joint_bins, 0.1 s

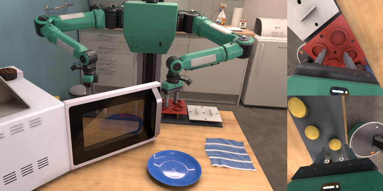R joints 82 59 -104 118 -104 73 -29, 475 -281 67, -1 1 -100, -100 -1 1, 62. L joints 79 40 -99 111 -105 78 -61, 513 151 70, 1 -1 -100, 72 -70 1, 58. Torso joints 605. Base. Camera 1708 94 634, -91 -7 -41, -9 100 4

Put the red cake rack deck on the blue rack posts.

128 128 128 128 129 128 128 143 135 123 129 128 135 131 131 112 127 128 128 128
